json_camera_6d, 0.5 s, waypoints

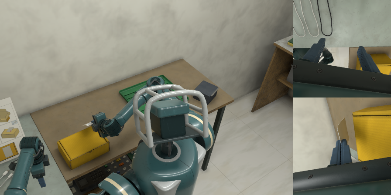R -257 124 1492, -52 -4 85, 29 93 22, 0. L -440 331 1275, -2 74 67, -33 -64 69, 75. Base. Camera 1274, 5 -75 -66
{"right": {"position": [-0.257, 0.124, 1.492], "rotation": [0.801, -0.365, 0.474, 0.292, 0.930, 0.223], "gripper": 0.000}, "left": {"position": [-0.440, 0.331, 1.275], "rotation": [-0.943, 0.207, -0.261, -0.332, -0.642, 0.691], "gripper": 0.075}, "base": [0.000, 0.000, 0.000]}

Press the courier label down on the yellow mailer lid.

{"right": {"position": [-0.301, 0.183, 1.472], "rotation": [0.810, -0.357, 0.465, 0.285, 0.933, 0.220], "gripper": 0.000}, "left": {"position": [-0.420, 0.256, 1.374], "rotation": [-0.884, 0.425, -0.193, -0.443, -0.632, 0.636], "gripper": 0.020}, "base": [0.000, 0.000, 0.000]}
